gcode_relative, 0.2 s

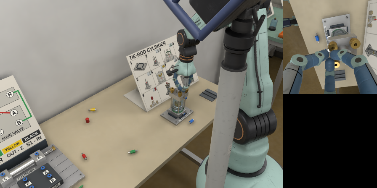R 377 -92 189, 0 0 -100, 85 -53 0, 4, tips 0 -10 147, 8 5 147, -8 5 146. Base. Camera -307 653 916, 64 -47 -61, -60 -80 0

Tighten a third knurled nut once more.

G91 G1 X4.5 Y4.9 Z-4.2 A-0.1 B0.0 C7.3 S4.1
